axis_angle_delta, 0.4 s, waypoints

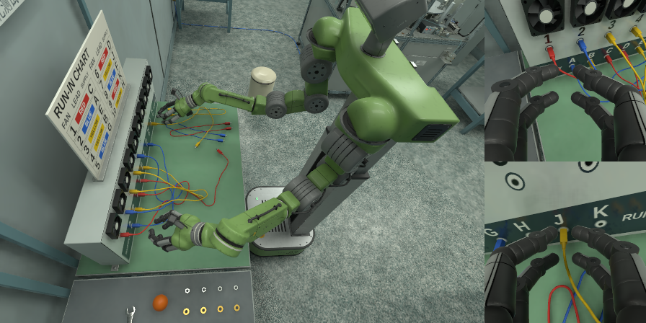R 697 -232 87, 85 11 -51, -1 -98 -22, 15, tips 18 -15 147, 18 15 146, -18 16 147, -18 -16 147. L 620 348 217, 78 -29 -56, -34 -94 0, 15, tips 18 16 147, 18 -15 146, -18 -16 146, -18 16 146. Base. Camera 472 592 941, -13 -55 -82, -99 7 11

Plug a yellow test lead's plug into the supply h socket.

right position: -4.3 -2.9 5.9; rotation: -1.00 0.10 0.01 12.3; gripper: 1.5; thumb: 0.0 0.0 0.0; index: 0.0 0.0 0.0; middle: 0.0 0.0 0.0; ring: 0.0 0.0 0.0
left position: -0.1 0.0 0.1; rotation: -0.71 -0.59 0.38 0.1; gripper: 1.5; thumb: 0.0 0.0 0.0; middle: 0.0 0.0 0.0; ring: 0.0 0.0 0.0
base: 0.0 0.0 0.0
